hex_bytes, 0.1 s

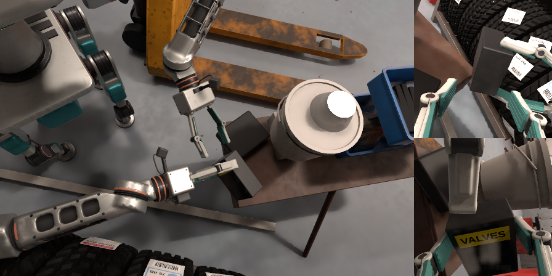R 98 695 122, 89 33 32, 33 -94 6, 89. L 73 701 195, 42 42 -80, -73 -37 -57, 81. Camera 1247, 7 95 29, 100 -7 0

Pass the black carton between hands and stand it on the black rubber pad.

8327E37F180D7E475399780380680F7F97FC7EF704
